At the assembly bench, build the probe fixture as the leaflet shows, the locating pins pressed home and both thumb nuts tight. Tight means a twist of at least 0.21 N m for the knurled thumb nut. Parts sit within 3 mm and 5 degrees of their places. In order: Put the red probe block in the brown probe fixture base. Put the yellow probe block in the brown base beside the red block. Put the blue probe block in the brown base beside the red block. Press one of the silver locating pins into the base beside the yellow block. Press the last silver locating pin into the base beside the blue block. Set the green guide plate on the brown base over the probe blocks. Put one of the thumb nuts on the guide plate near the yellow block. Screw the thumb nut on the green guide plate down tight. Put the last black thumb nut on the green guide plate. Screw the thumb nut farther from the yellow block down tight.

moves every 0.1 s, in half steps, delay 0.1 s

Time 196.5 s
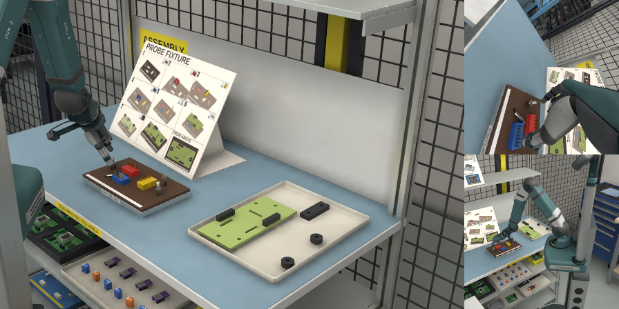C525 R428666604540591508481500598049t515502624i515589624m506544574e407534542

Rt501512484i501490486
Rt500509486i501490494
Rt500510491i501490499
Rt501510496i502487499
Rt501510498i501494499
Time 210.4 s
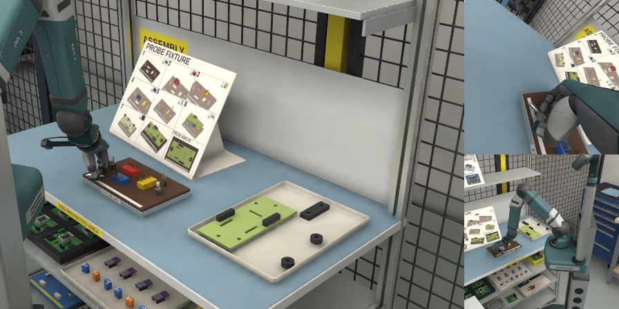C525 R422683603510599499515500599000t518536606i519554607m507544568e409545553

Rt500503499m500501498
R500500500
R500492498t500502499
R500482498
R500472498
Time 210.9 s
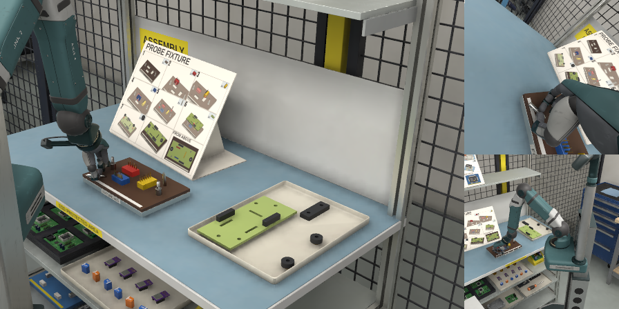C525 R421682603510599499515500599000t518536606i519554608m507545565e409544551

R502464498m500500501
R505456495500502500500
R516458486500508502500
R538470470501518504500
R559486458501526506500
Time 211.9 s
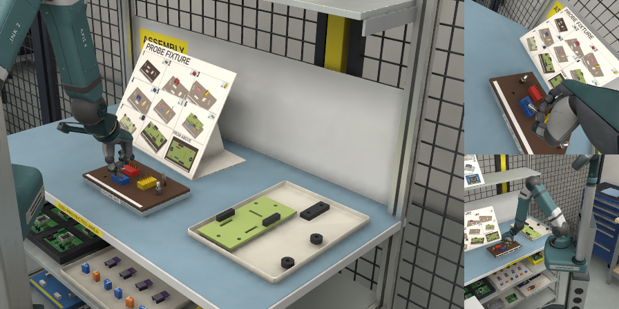C525 R439671590503600500544499590000t518536606i519554608m507545566e416535538

R579500443505536507500
R581502442505536505500
R581502442505536505500i500497498
R579500443505536505500
R573506447505534505500
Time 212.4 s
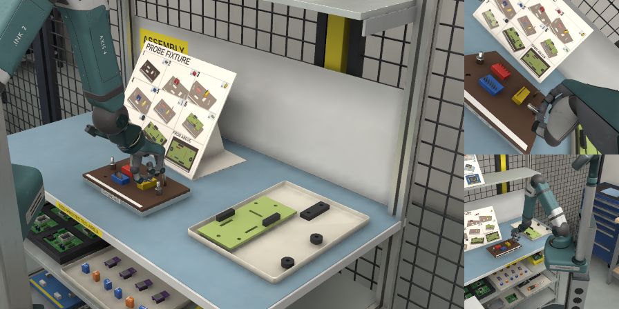C525 R458671576497600504570500571000t518536606i519554608m507544567e426535532

R562520455505528503500
R544534468502520502500
R526544480
R513550490500504500500t500501499
R505554495
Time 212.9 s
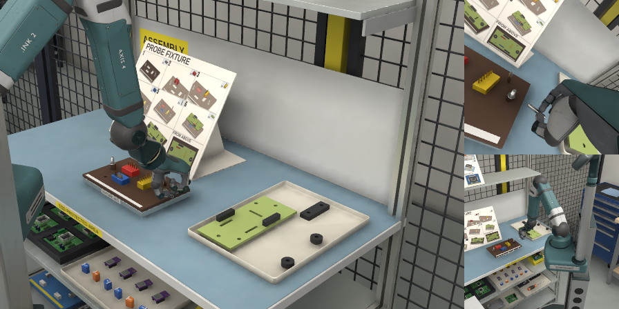C525 R471679567494599508584500555000t518536606i519554608m507544567e438542531

R502548498m500500501
R502534498
R500524498
R500516500
R500512500502502500500
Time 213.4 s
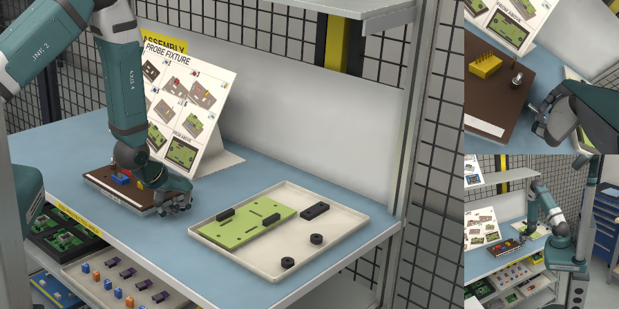C525 R471688566494599508584500554000t518536606i519554608m507543568e442549534

R500506500502504502500
R500502498505508503500
R500502500509514505500
R500502498513518506500
R500502498515520506500
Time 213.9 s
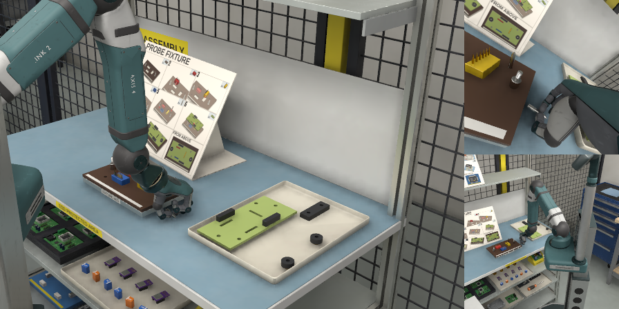C525 R471689566493599512587500549000t518536606i519554607m507544568e443550535

R500502498515522506500
R500502498515522508500
R500502498517522508500
R498502498517520506500
R498502500517520506500
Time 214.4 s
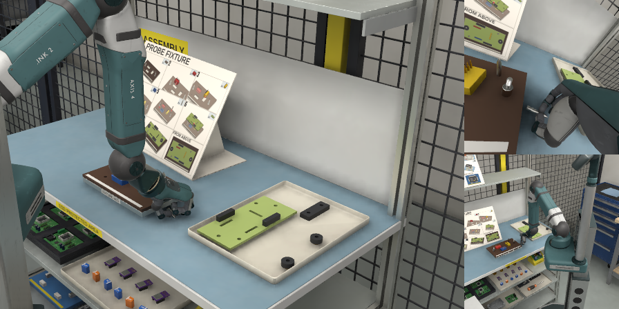C525 R471689567491596528595500532000t518535606i519554607m507544568e445552535

R500504500519520503500
R500502498519520503500
R500502498519518503500
R498504500519518503500
R498504500521518503500
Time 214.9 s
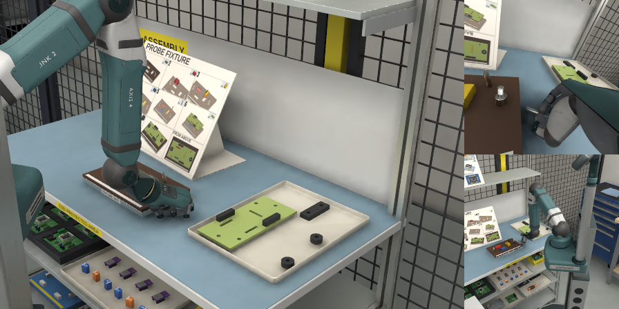C525 R471689567494590544599499516000t518535606i519554607m507544568e447556536

R498504500522516501500
R500504500520516501500
R500502500518514501500
R500502500514510500500
R500500500
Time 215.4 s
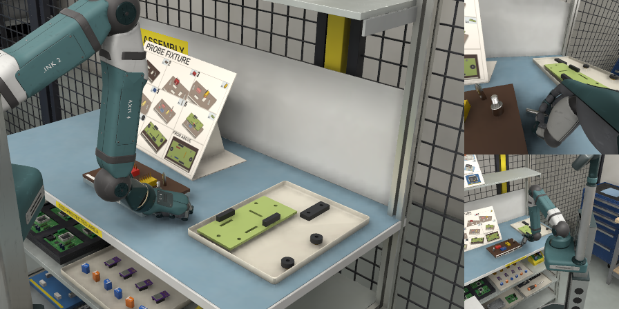C525 R471689567500579561600500501000t518536606i519554607m507544568e450562538

R500494500504502499500
R500486500
R500480500
R500476500
R500468502
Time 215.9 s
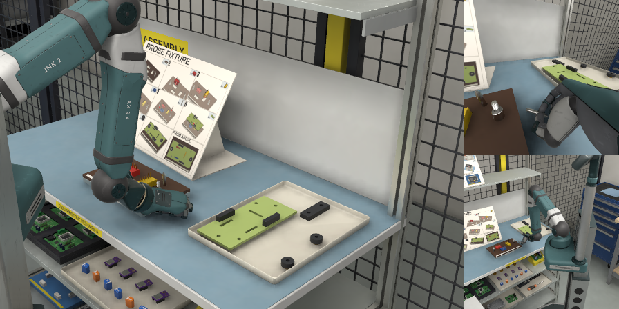C525 R471687567501578563600500499000t518535606i519554607m507544568e449560538

R500464500
R500464500
R500472500
hold
hold
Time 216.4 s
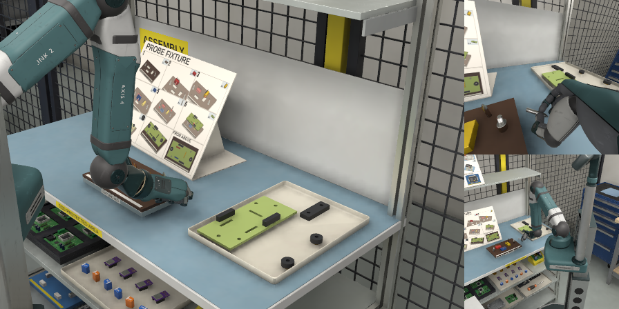C525 R471678567501578563600499499000t518535606i519554607m507544568e445552535

hold
R500484500
R502466500498500500500
R514456500493496495500
R529458502488490488500
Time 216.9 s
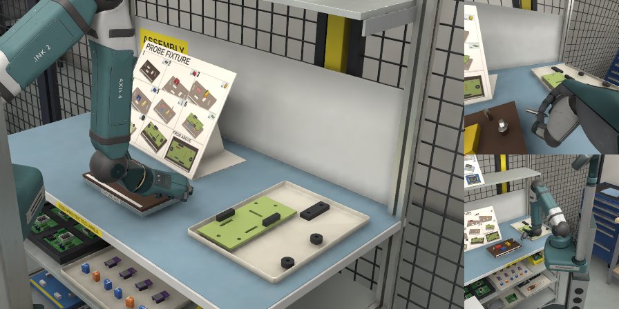C525 R472674568501578562600499499000t518535606i519554607m507544568e441546531

R545472502481486480500
R555486501477484477500
R557494502477482477500
R557498502477482477500
R557498502474482475500
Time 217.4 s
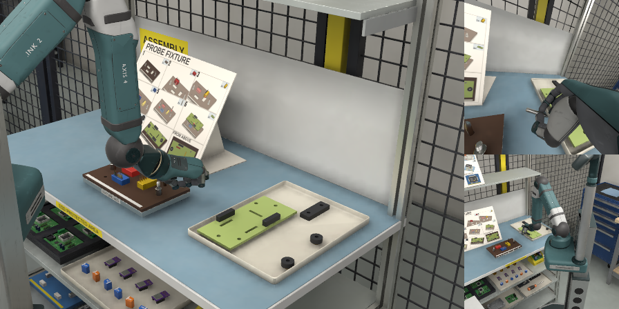C525 R483669567507587550598485513000t518535606i519554607m507544568e441542527

R557498500474482475500
R557498500475482477500
R555498501475482477500
R553498503475482477500
R555500501475482477500
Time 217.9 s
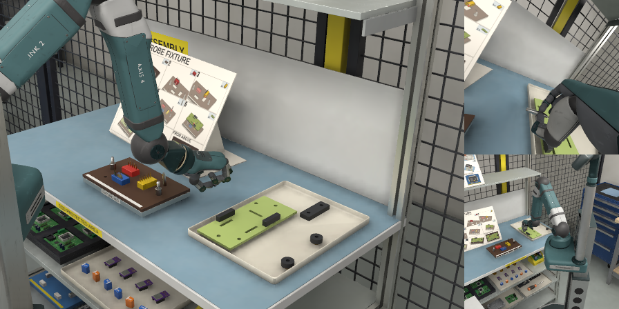C525 R497669567519593531589471534000t518535606i519554607m507544568e444544525

R555500501475482477500
R555500501475482477500
R553500503475482477500
R553500501475482477500
R553500501475482477500
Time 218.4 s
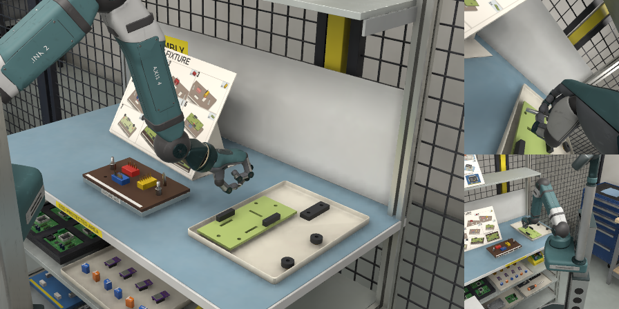C525 R512669567534593513576465555000t518535606i519554607m507544568e448547525

R551500501473482478500
R551500501473482480500
R553500501473484480500
R553502501473484478500
R551502501473484478500
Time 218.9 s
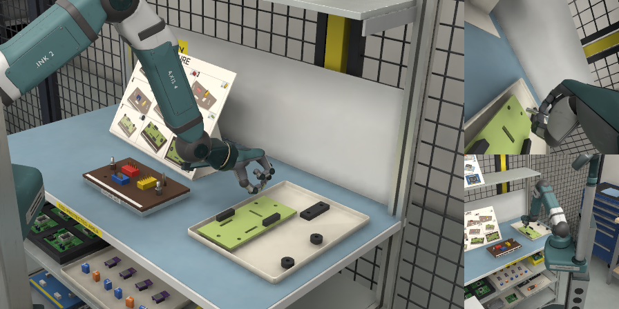C525 R526669567550586498559468574000t518535606i519554607m507544568e452552525

R551502501473484478500
R551502501473484478500
R551502501473484480500
R553502501471484480500
R553504501471484480500
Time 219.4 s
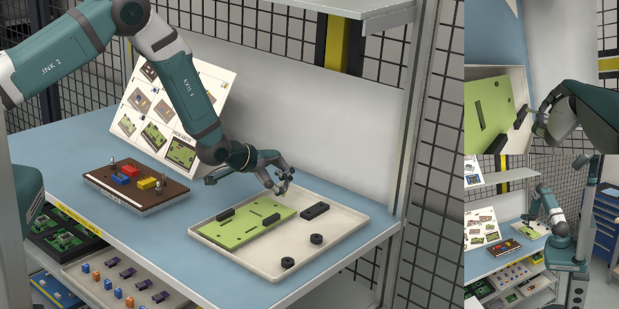C525 R540669566567573486542479588000t518535606i519554607m507544568e456558525

R550508499473486480500
R542514500477488481500
R532522500482490486500
R516530500489494491500
R506530499
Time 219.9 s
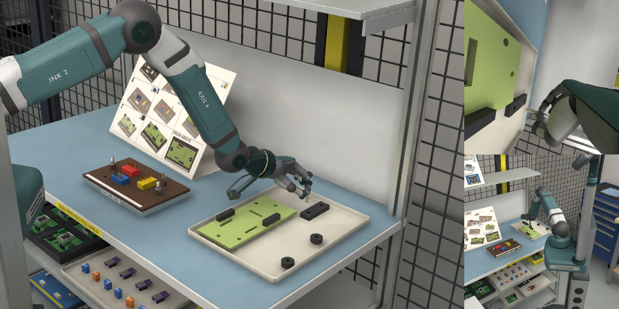C525 R552672566579557479529494596000t518535606i519554607m507544568e460567526

R500520500
hold
hold
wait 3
R498498502
hold
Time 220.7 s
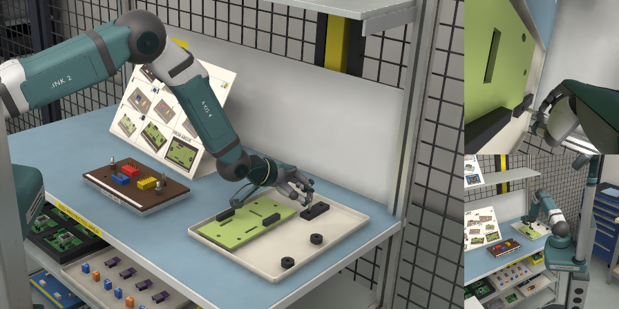C525 R553676566580556479528496596000t518535606i519554607m507544568e462571527

hold
hold
R500502500
R500504498500500498500
R502506498
R502508498500500498500
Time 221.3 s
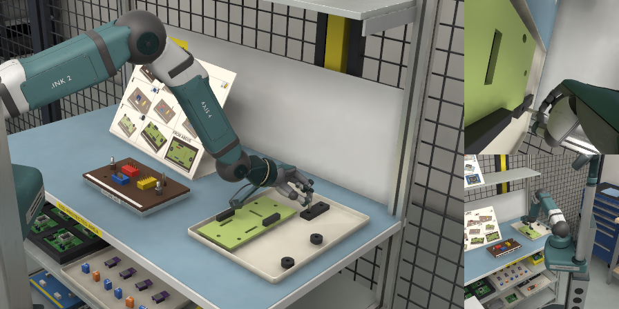C525 R553676566581555479528496596000t518535606i519554607m507544568e462571527

R500508500
R500506500
R500504500
R500504500
hold
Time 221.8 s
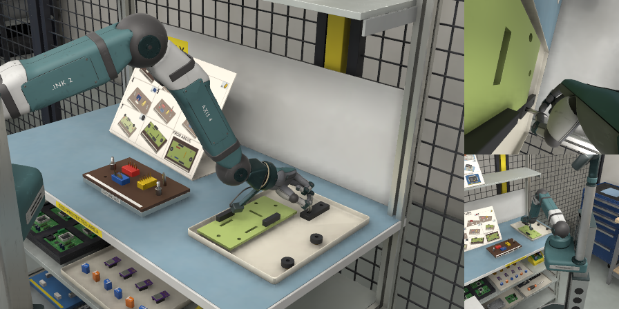C525 R553678566581555479527495596000t518535606i519554607m507544568e463573527

R500504500
hold
hold
hold
R500500500
R498498500t501503499i500498499
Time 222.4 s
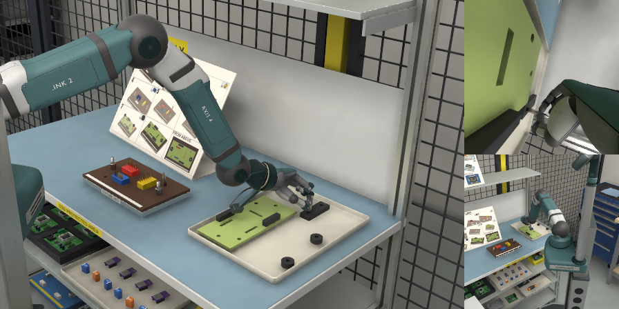C525 R553678566581555479527495596000t517535606i519554607m507544568e463573527

hold
R498498500
hold
R500500500
R500502500
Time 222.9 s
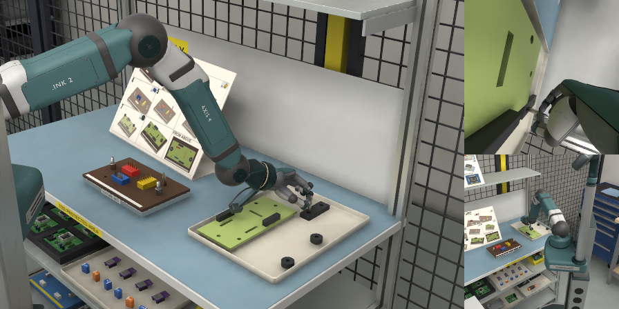C525 R553678566581555479527495596000t518536606i519554608m507544568e462572527

hold
R500504500
R500506500
hold
hold
hold
